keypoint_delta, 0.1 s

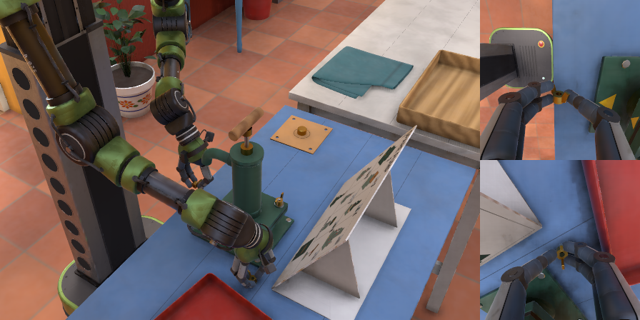R 18 959 716, 0 100 0, -85 0 -53, 8, tips 0 -13 144, 12 11 146, -12 13 147. L -132 932 1009, 0 100 0, 79 0 -61, 13, tips 0 14 144, 12 -18 146, -12 -16 146. Base. Camera 1737, -1 64 76, 100 1 0

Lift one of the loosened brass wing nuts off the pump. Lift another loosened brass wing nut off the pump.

R500500500493500496507500504t500507497i500494498m500491497 L500492499489501509510501492t500493498i500506498m500508498 B500500500
